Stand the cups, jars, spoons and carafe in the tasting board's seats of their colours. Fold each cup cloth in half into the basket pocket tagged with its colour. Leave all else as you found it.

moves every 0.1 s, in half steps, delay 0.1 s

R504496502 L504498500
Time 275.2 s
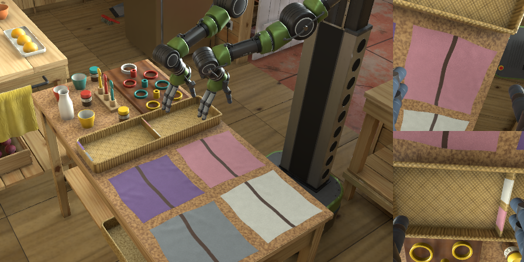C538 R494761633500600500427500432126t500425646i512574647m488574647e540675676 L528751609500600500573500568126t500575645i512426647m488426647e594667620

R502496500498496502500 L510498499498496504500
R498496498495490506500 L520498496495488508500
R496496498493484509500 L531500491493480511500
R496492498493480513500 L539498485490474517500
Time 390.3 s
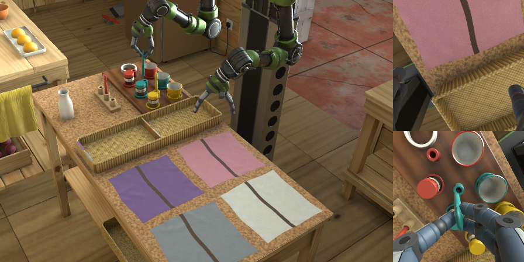C538 R451750706500600500600500508002t500490645i512509647m488509647e523739758 L528766625495600498400495492126t500575645i512426647m488426647e605732689

hold
hold
hold
R500506500502500498500
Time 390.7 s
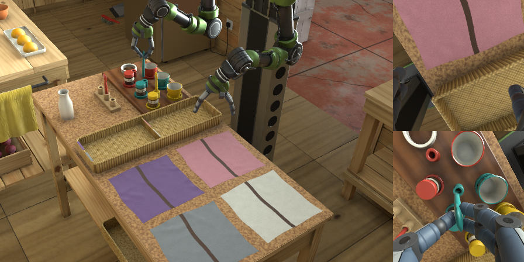C538 R451751707500600500600500508002t500490645i512509647m488509647e523739759 L528766625495600498400495492126t500575645i512426647m488426647e605732689

R500512502503500494500
R498516502503500492500
R498516502503500492500
R498512502503500494500
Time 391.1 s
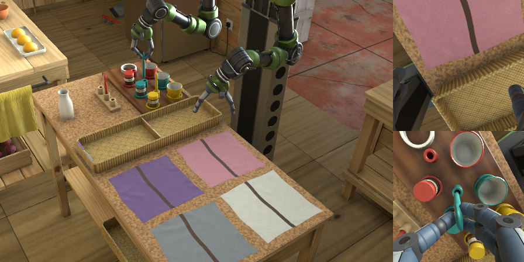C538 R451753707503600501600497508002t500490645i512509647m488509647e523739758 L528766625495600498400495492126t500575645i512426647m488426647e605732689

hold
hold
hold
Rt500507497i500491496
hold
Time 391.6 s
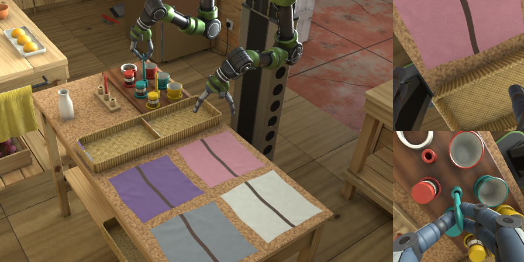C538 R451754707505600502600495508002t500490645i512509647m488509647e522739758 L528766625495600498400495492126t500575645i512426647m488426647e605732689

hold
R502504500
R502510498
R502516498
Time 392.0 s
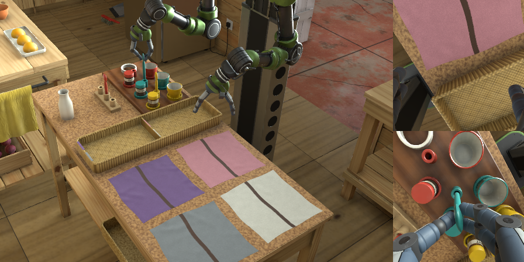C538 R451754707505600502600495508002t500489645i512509647m488509646e522739758 L528766625495600498400495492126t500575645i512426647m488426647e605732689

R502518500
R502518500
R502518500
R502520500
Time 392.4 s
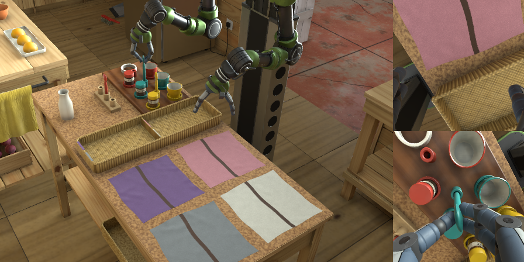C538 R451757707505600502600495508002t500489645i512509647m488509646e523739758 L528766625495600498400495492126t500575645i512426647m488426647e605732689

R502522500
R502524502
R502524502
R502522502
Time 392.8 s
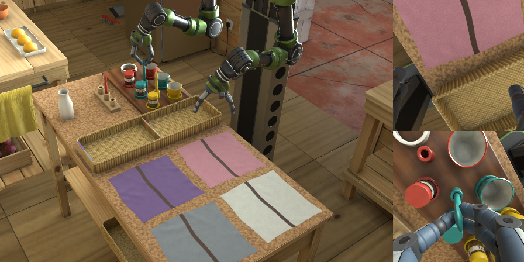C538 R451760707505600502600495508002t500489645i512509647m488509646e524739760 L528766625495600498400495492126t500575645i512426647m488426647e605732689

R502518502
hold
R500506500
hold
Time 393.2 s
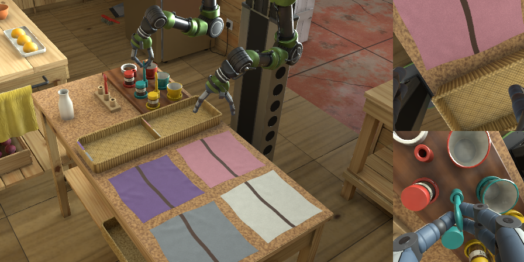C538 R451764707505600502600495508002t500489645i512509647m488509646e525738761 L528766625495600498400495492126t500575645i512426647m488426647e605732689

hold
hold
Rt500506498i500494497m500496498
Rt500502499i500498499m500498499
Rt500499500i500501500m500501500
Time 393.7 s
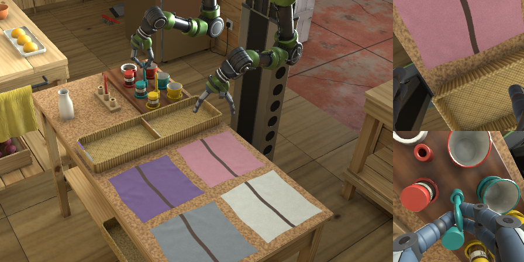C538 R451764707505600502600495508002t500489645i512509646m488509646e525738761 L528766625495600498400495492126t500575645i512426647m488426647e605732689

Rt500498500i500502500m500502500
R502500502t500497500i500503500m500503500
Rt500496500i500504500m500504500
Rt500488500i500512500m500512500
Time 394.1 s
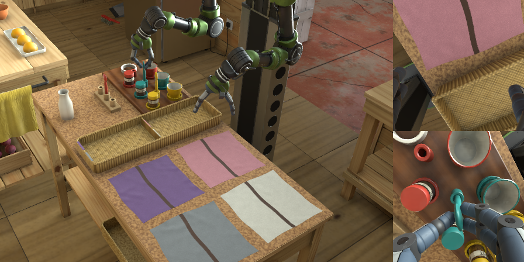C538 R451764707505600502600495508007t500487645i512511647m488511647e525738761 L528766625495600498400495492126t500575645i512426647m488426647e605732689

Rt500482500i500518500m500518500
Rt500485500
Rm500510500
hold
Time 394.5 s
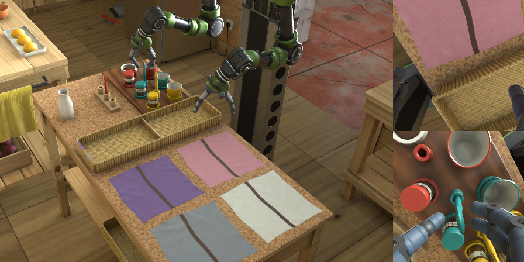C538 R451764707505600502600495508038t500471645i512526647m488526647e526738761 L528766625495600498400495492126t500575645i512426647m488426647e605732689

hold
hold
hold
R502488500
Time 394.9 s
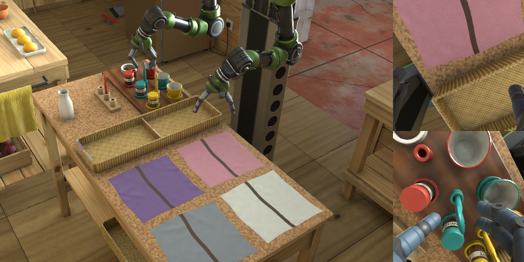C538 R451764707505600502600495508045t500468645i512530647m488530647e526738761 L528766625495600498400495492126t500575645i512426647m488426647e605732689

R502476500
R500462500
R500456498
R500454498
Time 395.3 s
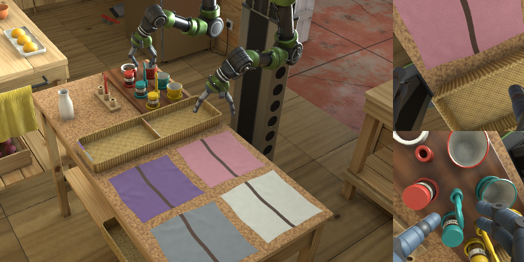C538 R451761707505600502600495508045t500468645i512530647m488530647e525739760 L528766625495600498400495492126t500575645i512426647m488426647e605732689

R498456498
R493462493500498500500
R483466486500496502500
R466470475498494504500
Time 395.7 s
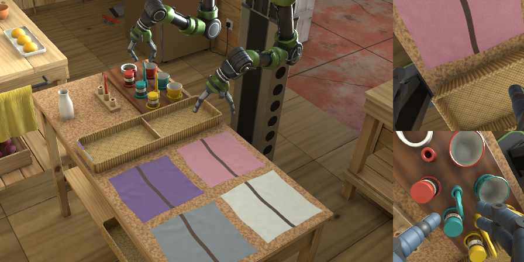C538 R451754706505600502600495508045t500468645i512530647m488530647e522739757 L528766625495600498400495492126t500575645i512426647m488426647e605732689

R453472464497492506500
R442474455497490506500
R434478450497488506500
R432482448497488506500
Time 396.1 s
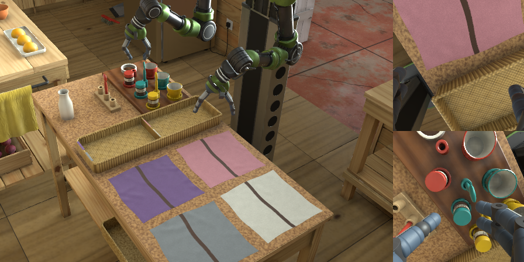C538 R444750701502600501599498512045t500468645i512530647m488530647e515739751 L528766625495600498400495492126t500575645i512426647m488426647e605732689

R430488448497490506500
R430492450498490504500
R430498450498490502500
R428504447500488502500
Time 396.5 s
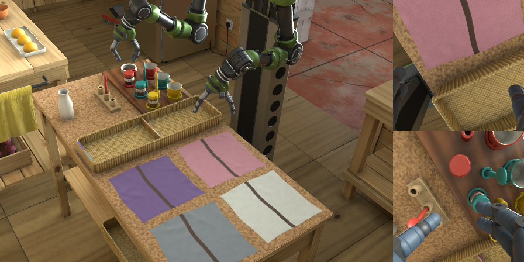C538 R433748693500600500598500518045t500468645i512530647m488530647e505738743 L528766625495600498400495492126t500575645i512426647m488426647e605732689

R429510443500488502500
R431514444500488502500
R436516448498490502500
R449516459498492500500
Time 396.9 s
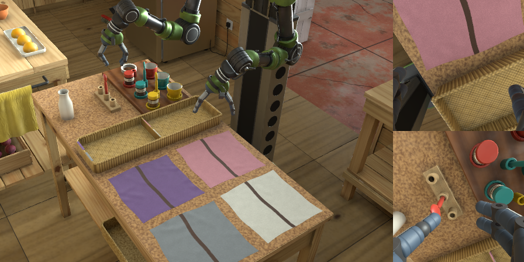C538 R421749684500600501597500525045t500468645i512530647m488530647e496735736 L527766625495600498400495492126t500575645i512426647m488426647e605732689

R462518473498494500500
R477524486
R489528493
R496532498
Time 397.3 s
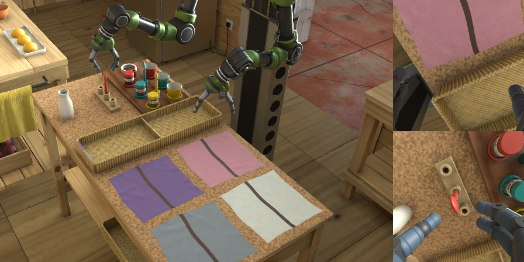C538 R413753679500600500596500528045t500468645i512530647m488530647e491733732 L528766625495600498400495492126t500575645i512426647m488426647e605732689

R498536500
R500538500
R500538500
R500534500
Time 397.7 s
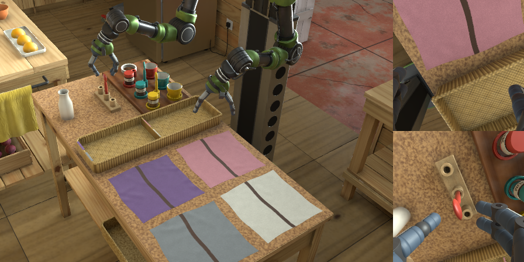C538 R413758678500600500596500529045t500468645i512530647m488530647e492734733 L528766625495600498400495492126t500575645i512426647m488426647e605732689

R500528500
R502518500
hold
hold
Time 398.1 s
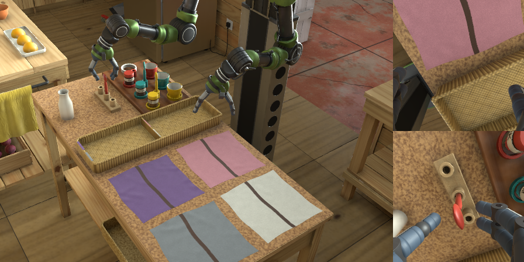C538 R412763678500600500596500529045t500468645i512530647m488530647e493734734 L528766625495600498400495492126t500575645i512426647m488426647e605732689

hold
hold
Rt500505500i500495500m500495500
R500500502
Rt500505500i500495500m500495500
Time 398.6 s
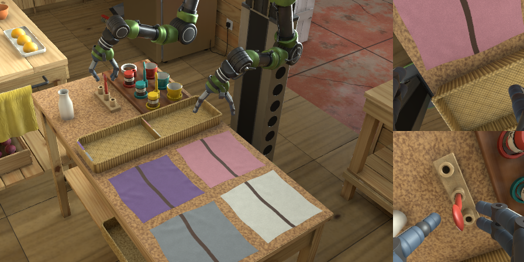C538 R412764678500600500596500529043t500469645i512529647m488530647e494734734 L528766625495600498400495492126t500575645i512426647m488426647e605732689

Rt500502500i500499500m500499500
R500498500t500503499i500497499m500497499
Rt500503500i500498500m500498500
hold
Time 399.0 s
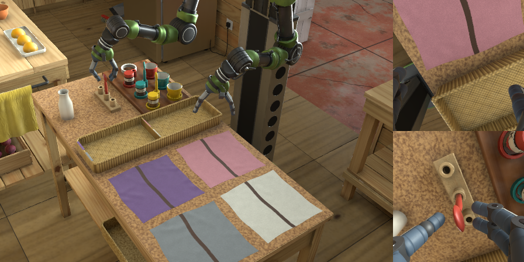C538 R412764678500600500596500529033t500474645i512524646m488525646e494734734 L528766625495600498400495492126t500575645i512426647m488426647e605732689

Rt500505499i500496499m500496499
Rt500501500i500499500m500499500
Rt500499500
Rt500503501i500497501m500497501
hold
Ri500495500m500495500
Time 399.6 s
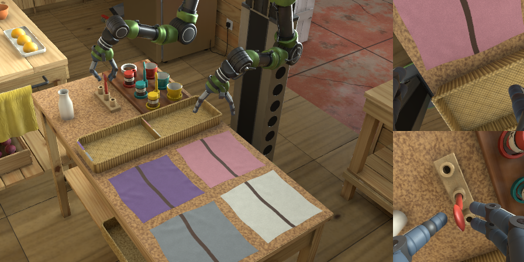C538 R412764678500600500596500529028t500477645i512522646m488522646e493734734 L528766625495600498400495492126t500575645i512426647m488426647e605732689

Rt500505500i500494500m500495500
Rt500505500i500494500m500495500
Rt500505500i500495500m500495500
Rt500505500i500494500m500495500
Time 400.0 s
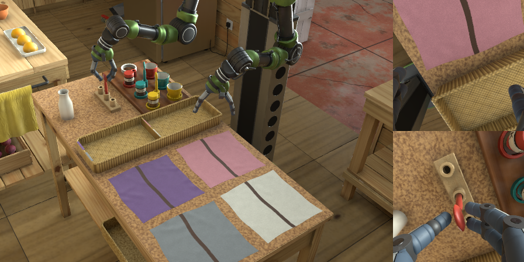C538 R412764678500600500596500529016t500483646i512516647m488517647e493734734 L528766625495600498400495492126t500575645i512426647m488426647e605732689

Rt500505500i500494500m500495500
Rt500505500i500494500m500495500
Rt500505500i500494500m500494500
Rt500501499i500498499m500499499
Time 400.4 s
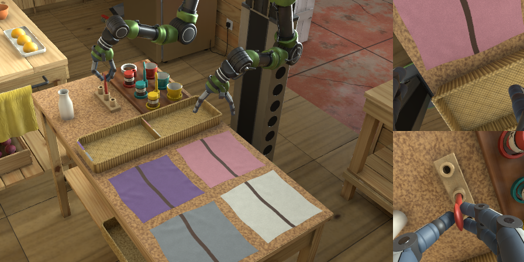C538 R412764678500600500596500529005t500488646i512510647m488511647e493734734 L528766625495600498400495492126t500575645i512426647m488426647e605732689

Rt500504498i500496498m500497498
R502494502t500508496i500494497m500495497
R502486502t500510496i500493497m500494498
R502476502t500509496m500494498
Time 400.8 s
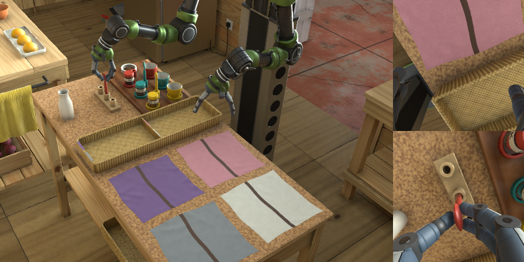C538 R412764678500600500596500529003t500489645i512509647m488510646e493734734 L528766625495600498400495492126t500575645i512426647m488426647e605732689

R502468502
R500462502i500492497
R500458502
R500456502
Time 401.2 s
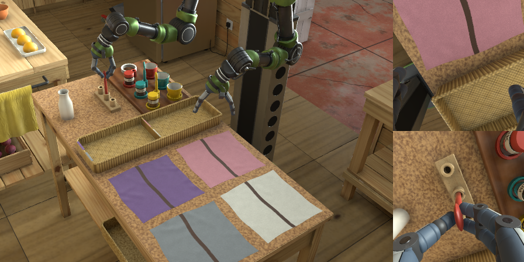C538 R412760678500600500596500529002t500490645i512509647m488510646e493734734 L528766625495600498400495492126t500575645i512426647m488426647e605732689

R502454502
R503452506
R509448515
R514446525
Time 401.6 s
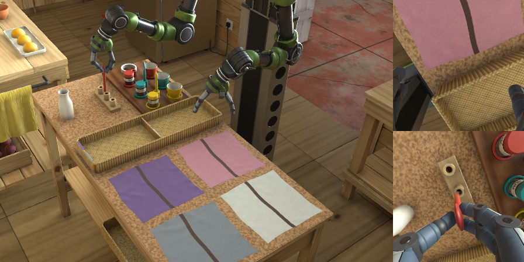C538 R412753678500600500596500529002t500490645i512509647m488510646e491733732 L528766625495600498400495492126t500575645i512426647m488426647e605732689

R521450536
R524460546
R523470556502504500500
R520480564502510500500
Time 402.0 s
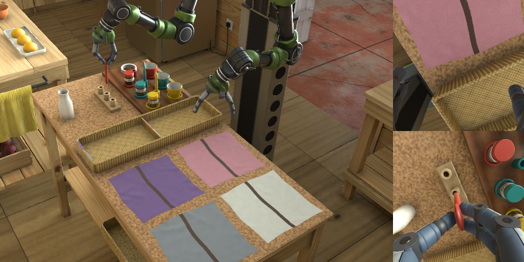C538 R415745683500600500596501529002t500490645i512509647m488510646e491733733 L528766625495600498400495492126t500575645i512426647m488426647e605732689

R518486570500516500500
R517490576500520500500
R517492582500524500500
R519492584500526500500
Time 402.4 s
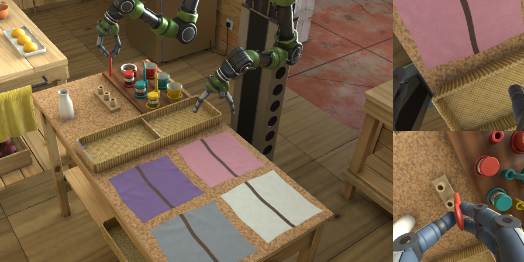C538 R418742694499600500598501522002t500490645i512509647m488510646e494735738 L528766625495600498400495492126t500575645i512426647m488426647e605732689

R523494580500528500500
R529498577502526500500
R536500573502526500500
R542504572502526498500
